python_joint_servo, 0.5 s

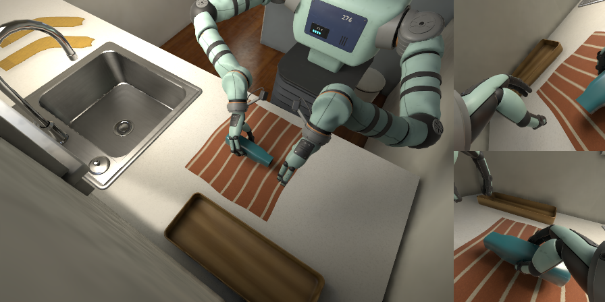R joints 82 45 -77 95 63 -45 106, 578 9 955, -3 59 -81, 100 5 0, 36, tips 14 15 104, 18 64 105, 3 65 105. L joints 70 42 -37 93 81 -113 88, 606 155 1030, 0 0 -100, -100 -4 0, 55, tips 13 -7 104, 18 -74 105, 4 -74 105. Torso joints 243. Base. Camera 924 199 1606, -39 -31 -87, -62 78 0
right.servo_j([1.430, 0.792, -1.346, 1.663, 1.102, -0.790, 1.850])
right.gripper.move(0.036)
right.move_thumb(0.014, 0.015, 0.104)
right.move_index(0.018, 0.064, 0.105)
right.move_middle(0.003, 0.065, 0.105)
left.servo_j([1.225, 0.737, -0.650, 1.630, 1.406, -1.971, 1.528])
left.gripper.move(0.055)
left.move_thumb(0.013, -0.007, 0.104)
left.move_index(0.018, -0.074, 0.105)
left.move_middle(0.004, -0.074, 0.105)
torso.move(0.243)
base.move(0.000, 0.000, 0.000)

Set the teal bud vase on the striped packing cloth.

right.servo_j([1.395, 0.762, -1.367, 1.637, 1.035, -0.757, 1.867])
right.gripper.move(0.022)
right.move_thumb(0.018, 0.051, 0.091)
right.move_index(0.017, 0.040, 0.098)
right.move_middle(0.004, 0.053, 0.102)
left.servo_j([1.160, 0.760, -0.634, 1.599, 1.324, -1.868, 1.427])
left.gripper.move(0.056)
left.move_thumb(0.013, -0.005, 0.104)
left.move_middle(0.004, -0.075, 0.105)
